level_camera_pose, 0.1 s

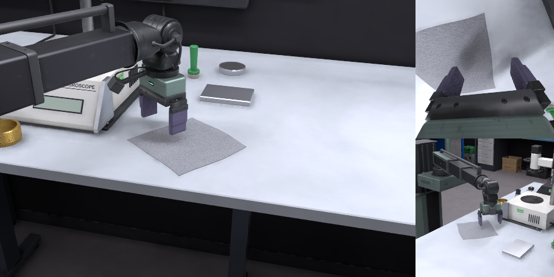R -85 411 845, 0 100 0, -65 0 76, 94. Camera 1390, 1 48 88, 100 -3 0
R479603461500600500435500576094

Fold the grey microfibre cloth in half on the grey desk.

R480603462500600500435500576054
